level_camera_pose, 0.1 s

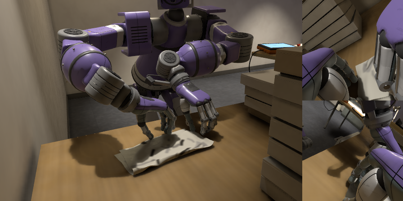R -1 311 589, 18 98 10, 83 -20 51, 30, tips 16 24 124, 21 70 125, 4 70 125, -13 70 121. L 119 310 593, 13 97 -18, -58 22 78, 31, tips 15 -24 124, 21 -70 125, 4 -70 125, -13 -70 122. Camera 331, -2 34 94, 100 6 0
R500578397518598510583480551030t500500500i500500500m500500500r500500500 L530578398513597482442522578031t500500500i500500500m500500500r500500500

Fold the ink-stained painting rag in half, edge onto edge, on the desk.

R500578397518598511583479551031t500499500i501501500 L528578400514597482442523578032t500502500i500499500
